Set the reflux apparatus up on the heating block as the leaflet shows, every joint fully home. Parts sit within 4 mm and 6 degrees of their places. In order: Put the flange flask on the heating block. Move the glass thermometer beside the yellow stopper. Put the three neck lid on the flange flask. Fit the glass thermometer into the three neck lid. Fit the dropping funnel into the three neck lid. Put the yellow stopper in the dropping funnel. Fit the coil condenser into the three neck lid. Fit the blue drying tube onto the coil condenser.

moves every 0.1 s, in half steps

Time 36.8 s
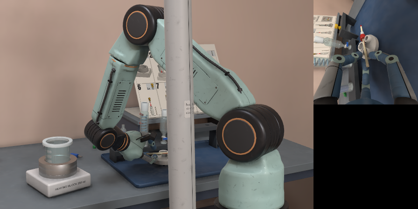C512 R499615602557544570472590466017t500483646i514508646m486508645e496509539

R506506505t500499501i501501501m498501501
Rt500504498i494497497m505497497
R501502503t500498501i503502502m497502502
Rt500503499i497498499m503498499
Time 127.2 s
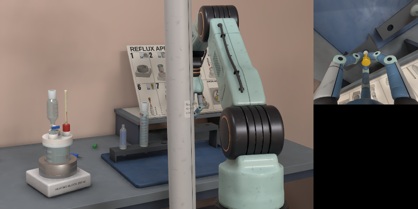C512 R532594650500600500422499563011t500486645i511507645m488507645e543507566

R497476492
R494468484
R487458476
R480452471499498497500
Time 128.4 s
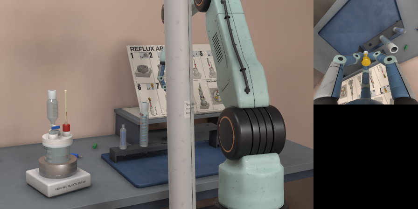C512 R514564624501600501419500559011t500487645i511507645m488507645e539487543

R455458446497496501500t500506497i493497496m509495496
R450462446497496501500
R447470449500496500500i492496496m509495495
R443472447500496500500i493496496
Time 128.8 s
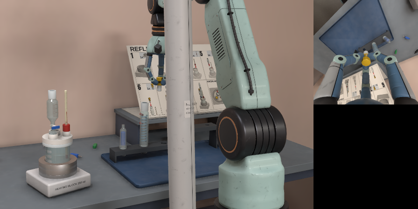C512 R503556612501600501417500556011t500487645i511507645m489507645e538482534

R441476446497496501500
R439478447497496501500i492496496
R438480449499496502500
R438480449500496500500m508495496
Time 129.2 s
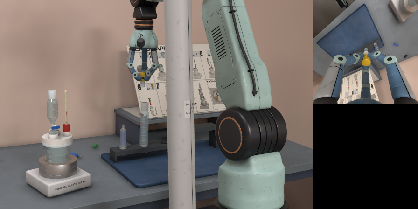C512 R489551601500600500416500554011t500487645i511507645m489507645e536480528

R438480449500496500500
R436480448499496502500
R439480447497496501500m509495495
R441480446497496501500
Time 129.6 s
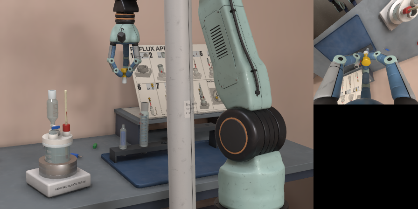C512 R477547591501600500414500552011t500487645i511507645m489507645e533479524

R439482447499496502500i493497497
R437480446500496500500
R437482446500496500500
R437484446i491496496
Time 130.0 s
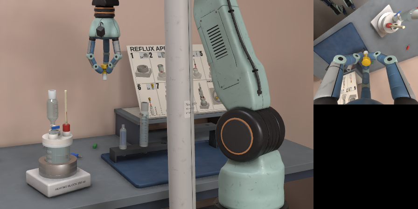C512 R462542577501600501413500549011t500487645i511507645m489507645e529479521

R436488448499498502500i492497497
R435492450
R436496453497498501500t500507496i491496495m510494494
R434500452t500506497i492497496m508495496
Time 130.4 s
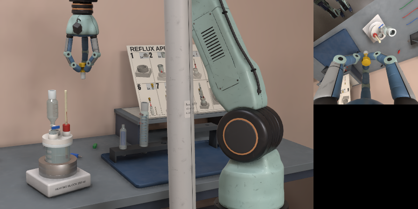C512 R447541566500600500412500548010t500487645i511507645m489507645e522481520

R437506455500498500500i492496496m509495495
R442508460i493497496
R450508466
R457510473
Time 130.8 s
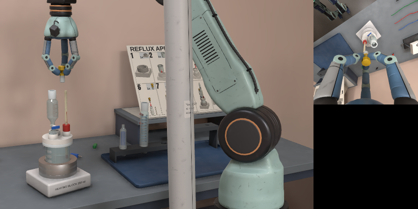C512 R435542558501600501412500547011t500487645i511507645m489507645e514485520

R467512480
R476510485
R483508490
R489508495
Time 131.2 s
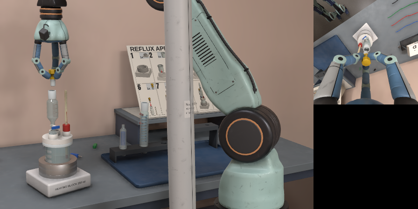C512 R430545555501600500412500547011t500487645i511507645m489507645e509487519

R493506497
R496504498
hold
hold
hold
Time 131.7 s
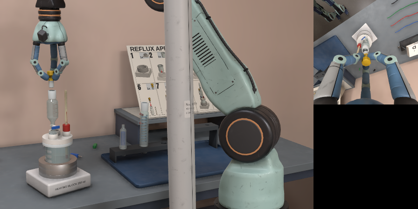C512 R430545555500600500412500547011t500487645i511507645m489507645e509488519

hold
R500502500
R501502498
R501502498
R501502498501498503500
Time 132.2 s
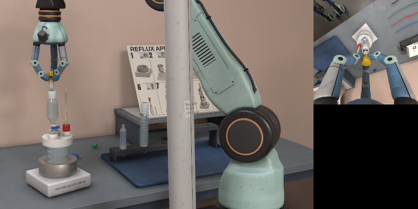C512 R430546554500600500412500547011t500487645i511507645m489507645e509488519

R503502499
R503502499
hold
R501504498
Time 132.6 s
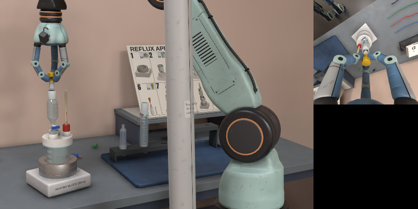C512 R430546554499600501411499546011t500487645i511507645m489507645e510487519

R501504498502500501500
R501504498
R500506500
R500506500
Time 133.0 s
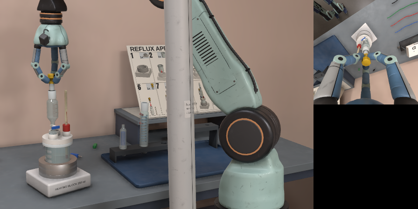C512 R430547554499600502411498546011t500487645i511507645m489507645e511486519

R500506500
R500506500
R500506500
R499506502
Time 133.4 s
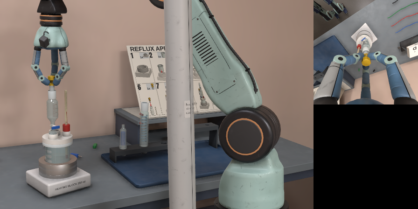C512 R430549554499600501411498546011t500487645i511507645m489507645e511486519

R501506503
R502506501
R501504498
R501506498
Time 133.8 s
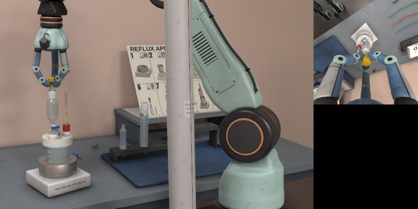C512 R430550554499600501411498546011t500487645i511507645m489507645e511486519

R500506500
R499506502
R500506500
R500506500
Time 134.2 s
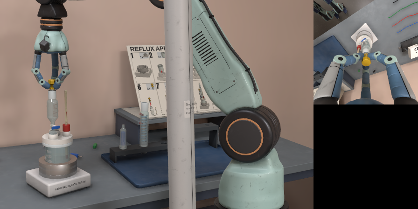C512 R430551554499600501411498546011t500487645i511507645m489507645e511486519

R500506500
R500506500
R500506500
Ri493497497m509496495
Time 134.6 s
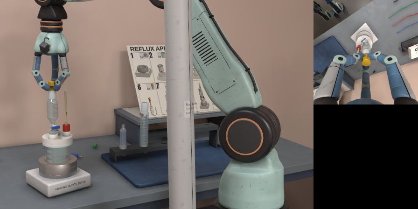C512 R430552554499600502411498546011t500487645i511507645m489507645e511486519

R500504500
hold
R500500500t500507496i492496496m510495495
Rt500508496i491495496m511494494
hold
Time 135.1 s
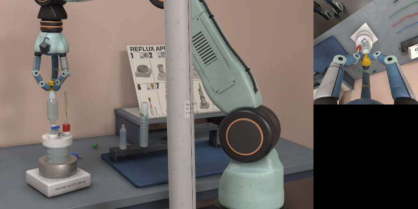C512 R430552554499600501411498546010t500487644i511507645m489507645e511486519

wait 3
Rt500507497i492496496m509495495
Rt500503499i497498499m504498498
Rt500499500i501500500m499500500
Rt500497500i502501500m498501500
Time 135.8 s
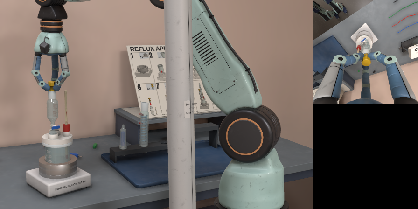C512 R430552554499600501411498546012t500486645i512508645m488508645e511486519

Rt500495500i504502500m496502500
Rt500491501i508505501m491505501
Rt500491501i509505501m491505501
Rt500494501i506503501m494503501
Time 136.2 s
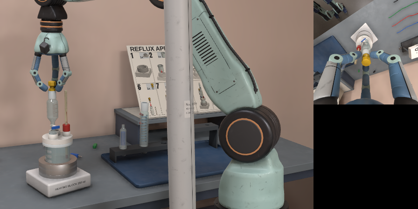C512 R430552554499600501411498546029t500478646i519512646m481512646e511486519

hold
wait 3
R500498500
R500492500
R500486500
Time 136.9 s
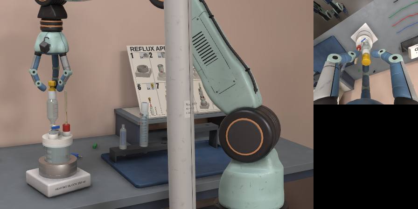C512 R430552554499600501411498546034t500475646i521513646m479512646e511486519

R498480499
R498474499
R500470500500498500500
R503470504500496500500
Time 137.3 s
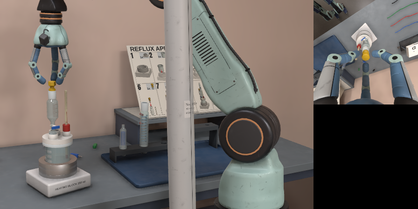C512 R430546554499600502411498546034t500475646i521513646m479512646e511486519

R506472507500494500500
R511480514500490500500
R519486522501484498500
R525494532501476498500
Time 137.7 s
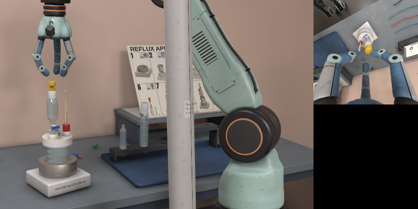C512 R433542557499600502408498539034t500475646i521513646m479512646e512486519

R529500538500472500500t500496500i504502500m496502500
R532504539500470500500
R536506541500468500500
R538508542500468500500
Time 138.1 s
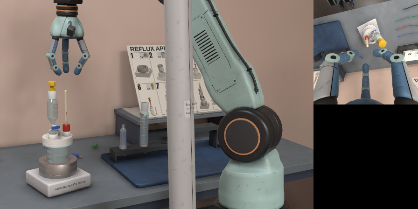C512 R440542566498600501401498517041t500472646i525514646m475514646e516485522

R536508541501468498500
R535508543501468498500
R535508543501468498500
R535508543500468500500
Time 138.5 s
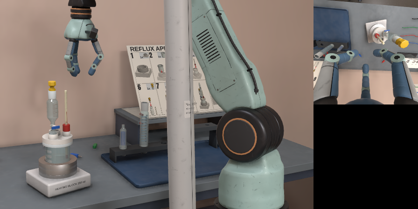C512 R448544575499600501400499492042t500471646i525515646m475515646e519484524

R536506541500468500500
R537506544501468498500
R535508543501468498500
R535508543501468498500
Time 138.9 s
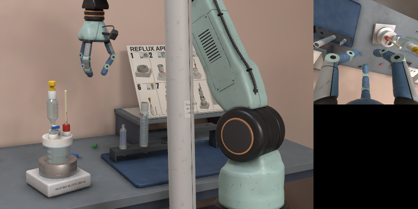C512 R455546584499600500405499468042t500471646i525515646m475515646e522484527

R535508543500468500500
R535510543500468500500
R533512542501468498500
R533514542501468498500
